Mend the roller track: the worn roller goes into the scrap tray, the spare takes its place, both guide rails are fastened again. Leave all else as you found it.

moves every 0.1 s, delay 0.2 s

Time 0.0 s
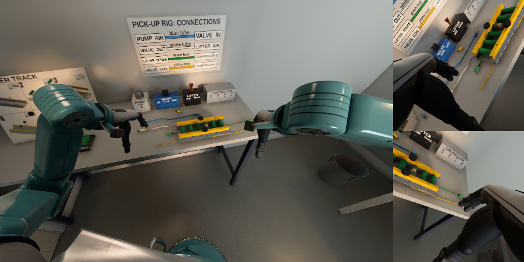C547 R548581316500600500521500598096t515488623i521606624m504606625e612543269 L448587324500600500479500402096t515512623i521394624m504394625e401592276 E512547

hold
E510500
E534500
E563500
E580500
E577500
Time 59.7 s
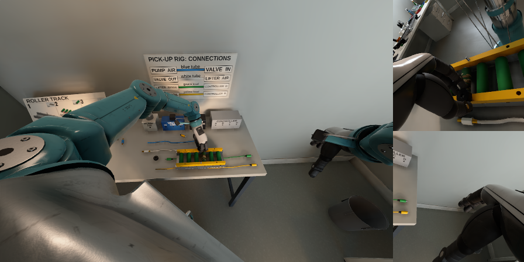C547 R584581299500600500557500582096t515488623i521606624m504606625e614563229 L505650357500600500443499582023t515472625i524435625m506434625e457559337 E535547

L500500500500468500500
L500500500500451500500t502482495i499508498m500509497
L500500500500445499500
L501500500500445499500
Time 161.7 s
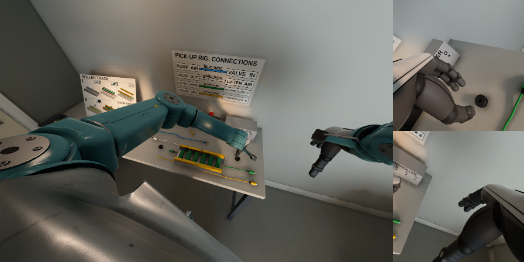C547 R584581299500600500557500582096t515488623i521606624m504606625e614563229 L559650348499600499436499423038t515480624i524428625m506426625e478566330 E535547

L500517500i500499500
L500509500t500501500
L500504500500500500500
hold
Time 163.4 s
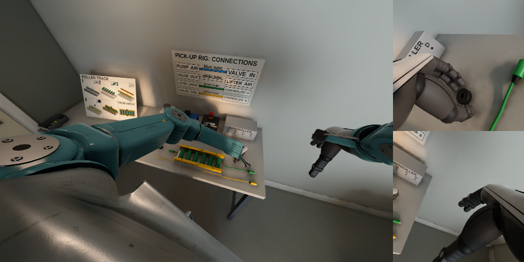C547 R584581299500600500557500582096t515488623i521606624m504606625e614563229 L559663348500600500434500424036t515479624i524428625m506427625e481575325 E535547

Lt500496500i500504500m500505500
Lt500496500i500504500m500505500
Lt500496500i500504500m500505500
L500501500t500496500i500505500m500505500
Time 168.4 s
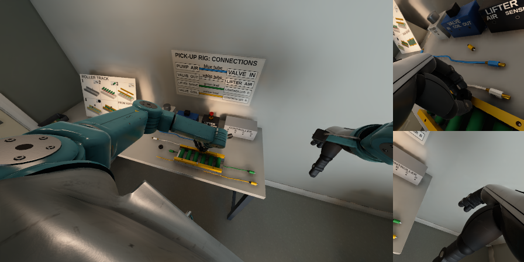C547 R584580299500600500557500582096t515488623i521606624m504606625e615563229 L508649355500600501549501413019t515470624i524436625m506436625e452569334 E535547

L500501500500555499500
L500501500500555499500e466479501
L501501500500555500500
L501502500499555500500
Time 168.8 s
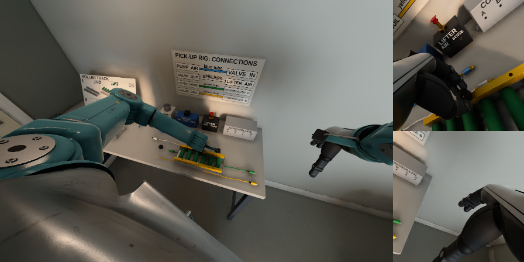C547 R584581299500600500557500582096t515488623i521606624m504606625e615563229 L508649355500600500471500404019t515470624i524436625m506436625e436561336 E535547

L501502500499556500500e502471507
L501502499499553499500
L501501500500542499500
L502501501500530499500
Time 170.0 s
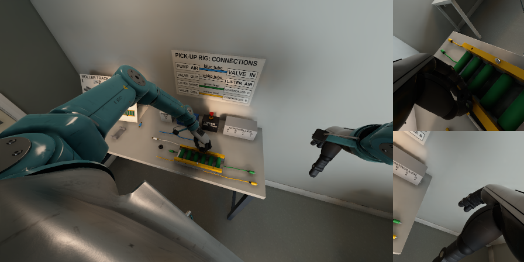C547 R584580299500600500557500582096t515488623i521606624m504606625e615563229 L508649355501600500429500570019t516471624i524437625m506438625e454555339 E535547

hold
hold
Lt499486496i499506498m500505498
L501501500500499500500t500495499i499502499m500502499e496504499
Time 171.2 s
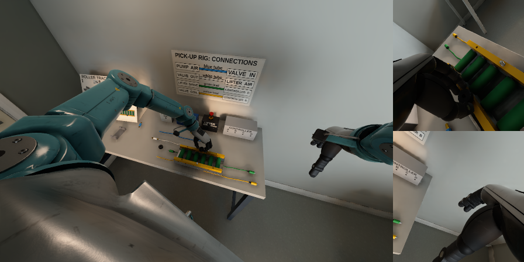C547 R584580299500600500557500582096t515488623i521606624m504606625e615563229 L508648355499600500400499508032t516478625i524430625m506431625e441548339 E535547

L500500501500464499500t499499500e508489502
L500499502500459500500e500502500
L499501501500450501500e491520497
L499501500500444501500e489537494
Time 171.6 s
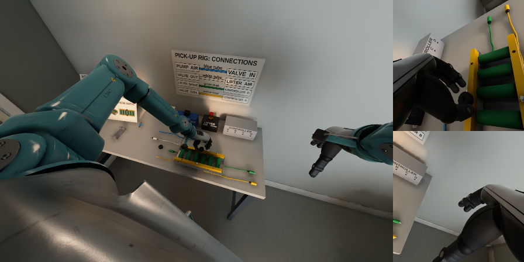C547 R584580299500600500557500582096t515488623i521606624m504606625e614563229 L508648355501600500410501457034t515478624i524429625m506429625e442543339 E535547

L498501500500442501500m501499500e501540494
L498500500500441501500
L500500501501441500500
L501500501501441500500e540523495
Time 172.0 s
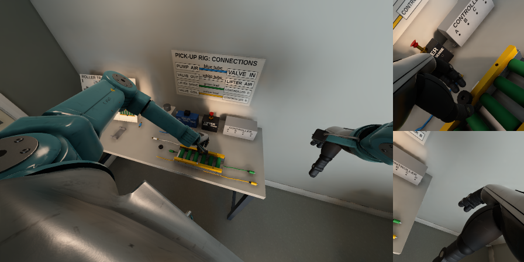C547 R584580299500600500557500582096t515488623i521606624m504606625e615563229 L508648355500600499471499404033t515477624i524429625m506429625e443558338 E535547

L501500501501441500500
L502500501501440500500e540519491
L501503501501441500500
L502502500500456500500
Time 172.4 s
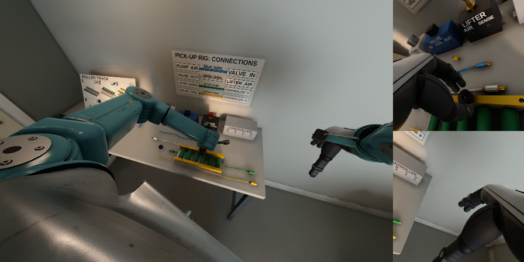C547 R584580299500600500557500582096t515488623i521606624m504606625e614563229 L507648355500600500564499423034t515477624i524429625m507428625e459567335 E535547

L501501499500479500500
hold
hold
L500501501
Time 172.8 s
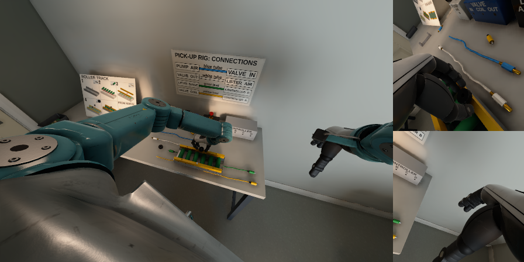C547 R584580299500600500557500582096t515488623i521606624m504606625e614563229 L508649355500600500589499454034t515477624i524429625m507428625e466570332 E535547

hold
L500500501
L500500501
hold
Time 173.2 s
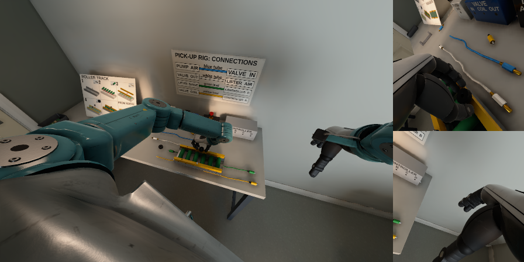C547 R584580299500600500557500582096t515488623i521606624m504606625e614563229 L508649355500600500589500454034t515477624i524429625m507428625e466570332 E535547

hold
Lt500499500
L500501500500501500500t500495500i500504500m500504500
Lt500495500
L500500500500502501500t500495500i500504500m500504500
Lt500496500i500504500m500504500
L500500500500502500500t500501500i500504500m500504500
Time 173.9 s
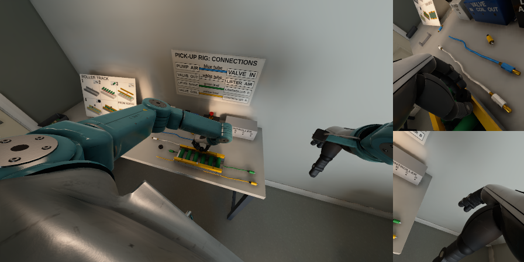C547 R584580299500600500557500582096t515488623i521606624m504606625e614563229 L508649355500600500588500452025t515473625i524433625m507432625e466571332 E535547

Lt500501500i500504500m499500500
L500500500500501500500t500494499i499501500m499501500
L501500499500505500500t501486497i499503499m500504499
L501500500500523500500t501484496i499504498m500506498e488491506
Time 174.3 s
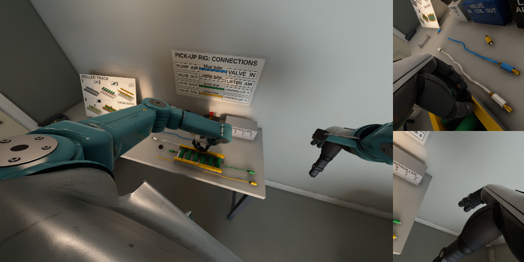C547 R584580299500600500557500582096t515488623i521606624m504606625e614563229 L508649355500600500587500451023t515473625i524436626m506434625e466570332 E535547

L500500501500541500500t501487496i499506498
L499500500500550500500t501486496i499507498m500508497
L499500501500552500500t501484495i499508498e466482508
L500500501500552500500t501482495m500508497
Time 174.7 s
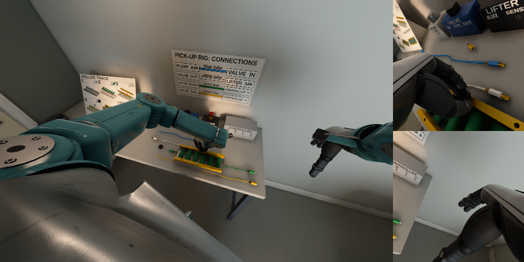C547 R584580299500600500557500582096t515488623i521606624m504606625e614563229 L508649355500600500552500414021t516470624i524435625m506435625e457566335 E535547

L500500501500552500500t501481494i499508498m499508497e464481505
L500500501499552499500
L500500501499552500500e467481501
L500500501500552500500
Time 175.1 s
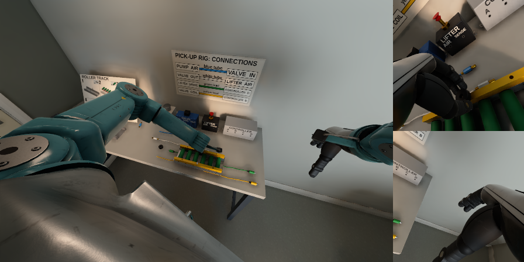C547 R584580299500600500557500582096t515488623i521606624m504606625e614563229 L508649355500600500477500403020t516471624i524436625m506435625e443558337 E535547

L500500501500552499500
L500500502500553499500
L501500502500553499500
L502500502500552499500
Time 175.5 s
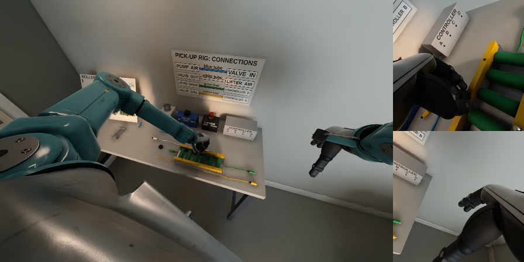C547 R584580299500600500557500582096t515488623i521606624m504606625e615563229 L508649355500600500415500447020t516470624i524436625m506435625e435551338 E535547

L503499502500552500500e536486506
L503499502500552500500e528504502
L502499501500552501500t499480494e524519500
L502499501500552500500e523527497
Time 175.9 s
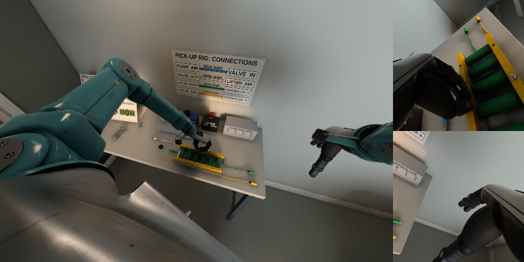C547 R584580299500600500557500582096t515488623i521606624m504606625e615563229 L508649355501600500402501522020t517471625i524437625m506437625e447546340 E535547

L502500501500549501500e527531495
L502500501500530501500
L502500501500511500500
hold
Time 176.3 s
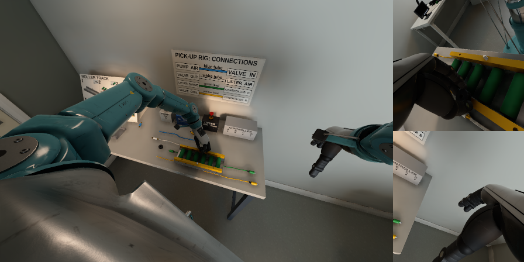C547 R584580299500600500557500582096t515488623i521606624m504606625e614563229 L507649355500600500435500576020t516471625i524437625m506436625e456556338 E535547

hold
L503500501500498500500t499485495i499505498m500505498
Lt500495499i500502500m500502500e497503499
L502499500500498500500t500501500i500499500m500499500
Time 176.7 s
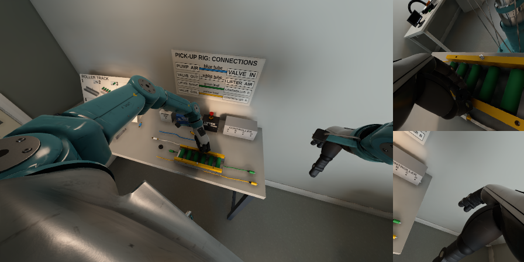C547 R584580299500600500557500582096t515488623i521606624m504606625e614563229 L507649355500600500436500577020t516471624i524437625m506436625e456556338 E535547

L502498500500494500500t500501500i500499500m500499500
L502497501500474500500t500501500i500498500m500498500
L501497501501453500500t500501500i500497500m500497500
L500497500500443499500t499504500i500495500m500495500
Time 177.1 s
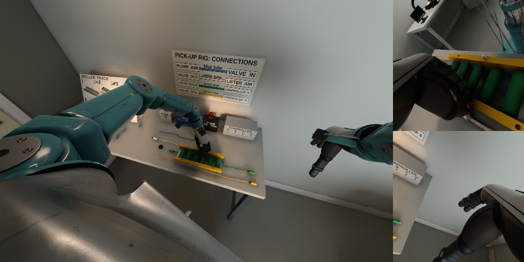C547 R584580299500600500557500582096t515488623i521606624m504606625e614563229 L508649355499600500424499565025t516474625i524435625m506434625e451555339 E535547

L500498499500443499500t499505499i500495500
L501499499500449499500t499503499
L502499500500456499500e505481502
L500499501500459499500
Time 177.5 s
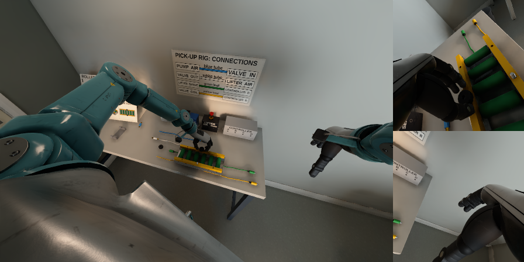C547 R584580299500600500557500582096t515488623i521606624m504606625e614563229 L508648355500600500401500490034t515478624i524429625m506430625e441545339 E535547

L498501502501453500500t500499500m501499500e496508499
L500501501501446500500e489528496
L498501500500442501500e492541493
L498500500500441501500
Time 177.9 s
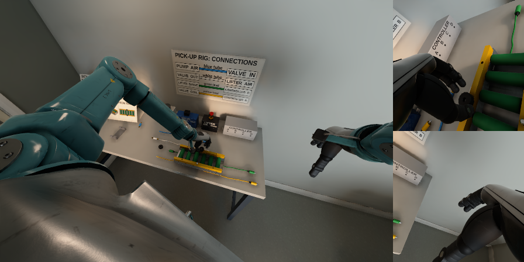C547 R584580299500600500557500582096t515488623i521606624m504606625e614563229 L508648355501600500431501427034t515478624i524429625m507429625e440548339 E535547

L499500501500441501500
L501500501501441500500
L501500501501441500500e539522495
L501501501501441500500
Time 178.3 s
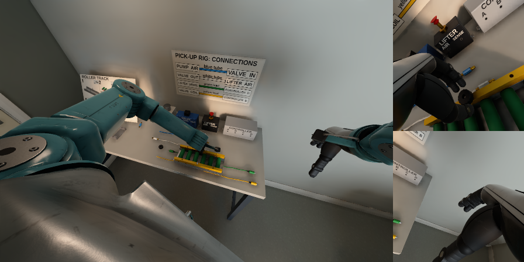C547 R584581299500600500557500582096t515488623i521606624m504606625e614563229 L507648355500600499512499401034t515477624i524429625m507428625e449561337 E535547

L502502501501441500500
L501503500500445500500e535517488
L500502499500466501500
L501500500500488501500
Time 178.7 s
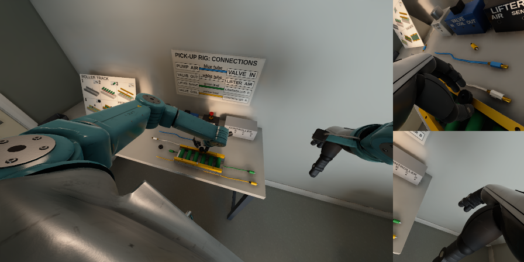C547 R584580299500600500557500582096t515488623i521606624m504606625e614563229 L508649355500600500587500450034t515477624i524429625m507428625e464570333 E535547

L500500501500498500500
L500500501
Lt500498500i500503500m500503500
L500501500501501500500t500496500i500505500m500505500
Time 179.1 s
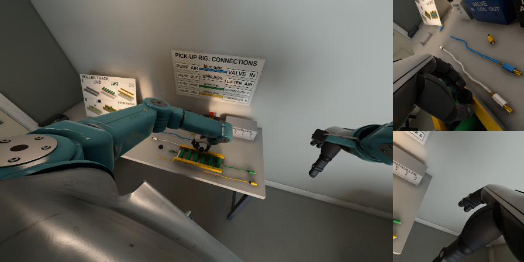C547 R584581299500600500557500582096t515488623i521606624m504606625e614563229 L508649355500600500589500454034t515477624i524429625m507428625e467570332 E535547

L500502501501502500500i500505500
L500502501500502500500t500497500i500505500m500505500
Lt500497500i500505500m500505500
L500500500500502500500t500497500i500505500m499500500
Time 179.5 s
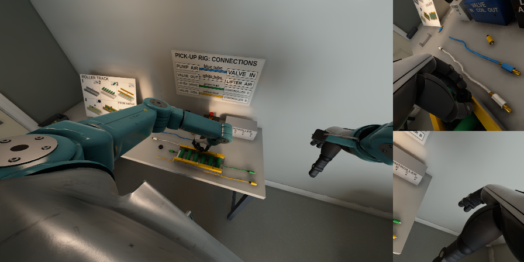C547 R584581299500600500557500582096t515488623i521606624m504606625e614563229 L508649355500600500588500452025t515474624i524434625m507434625e466570332 E535547

Lt500501500i499501500m500501500
L501500500500502500500t500494499i499503499m500504499
L501500500500505500500t501488497i499506498m500507498
L501500500500522500500
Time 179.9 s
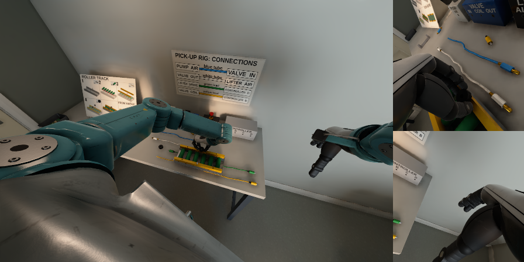C547 R584581299500600500557500582096t515488623i521606624m504606625e614563229 L508649355500600500587500450023t515473624i524436626m507435626e466570332 E535547

L500500500500541500500t500489497i499506498m500506497
L500500500500551499500t500488497i499506498m500507497e469483511
L500500500500552500500t501486496i499507498
L500500500500551500500t501484495i499508498m499508497
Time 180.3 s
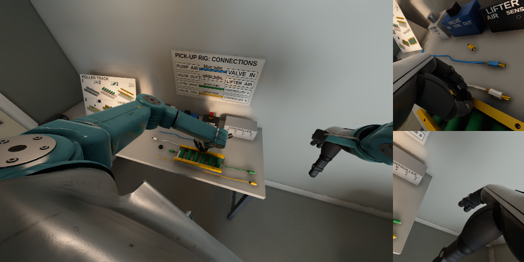C547 R584581299500600500557500582096t515488623i521606624m504606625e614563229 L508649355500600501551500414020t515471624i524437625m507436625e457566335 E535547

L500500501499551500500e465481505
L500500501499552500500
L500500501500552500500e470480501
L500500500500551500500e471485498
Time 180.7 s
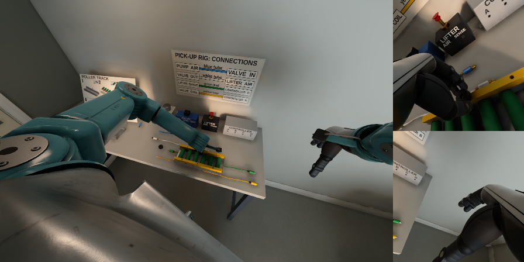C547 R584580299500600500557500582096t515488623i521606624m504606625e614563229 L508649355500600500476500403019t516471624i524438625m506436625e443558337 E535547

L500500501500551500500
L501500501499552499500e497479503
L501500501499552499500
L501500501500551499500
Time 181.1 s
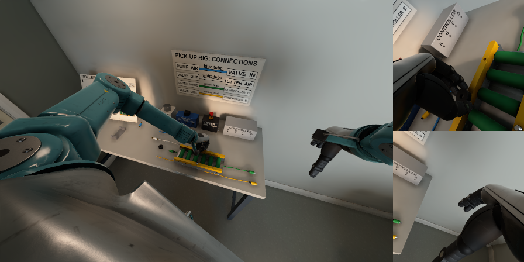C547 R585581299500600500557500582096t515488623i521606624m504606625e615563229 L508650355500600500410500456019t516471624i524438625m506436625e436551338 E535547

L502499502500551500500e534488506
L502499502500552500500e529506503
L502499501500552501500e521519499
L502499501500551501500e523528497
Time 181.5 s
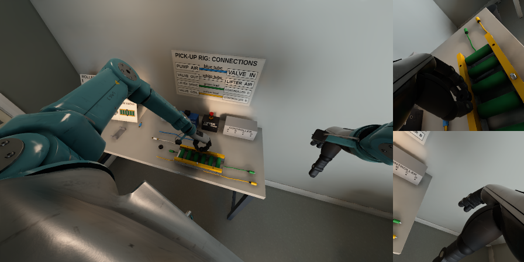C547 R584580299500600500557500582096t515488623i521606624m504606625e614563229 L508649355501600500403501523019t516472624i524438625m506437625e447546340 E535547

L502500501500547501500e527531495
L501500501500529501500
L501499501500510501500t499484495
Lt498487496i498506498m501505498
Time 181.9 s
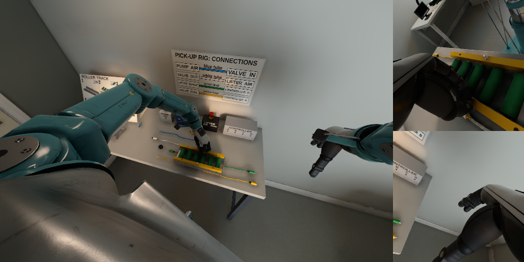C547 R584580299500600500557500582096t515488623i521606624m504606625e614563229 L507649355500600500436500577019t516471624i524438625m506437625e455556338 E535547

L502500501t498490497i499504498m501504498
hold
Li499505498
Lt499491498i499504499m500504499
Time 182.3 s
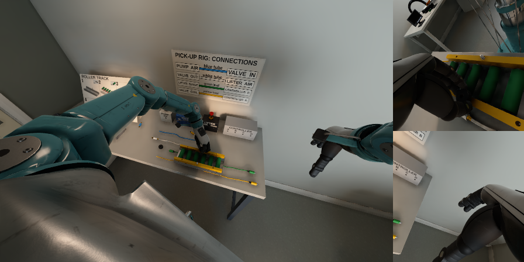C547 R584580299500600500557500582096t515488623i521606624m504606625e614563229 L507649355500600500436500577020t515472624i524437625m507436625e456557338 E535547

Lt500497500i500501500m500501500
L501499501500499499500t500501500i500499500m500499500
L501498501500498499500t500501500i500499500m500499500
L501498500500494500500t499502500i500498500m500498500
L501498500500474501500t500502500i500498500m500498500e473492501
L500497500501453500500t500504500i500496500m500496500
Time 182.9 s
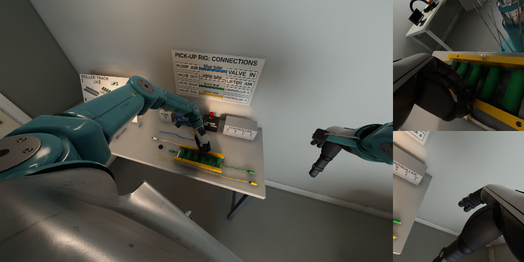C547 R584580299500600500557500582096t515488623i521606624m504606625e614563229 L508649355500600500433500574024t516474624i525435625m507434625e455556338 E535547

L499497500501443499500
L500499499500443499500t500502500i500496500m500497500
L502499499499450499500
L502499500499458498500i499498500
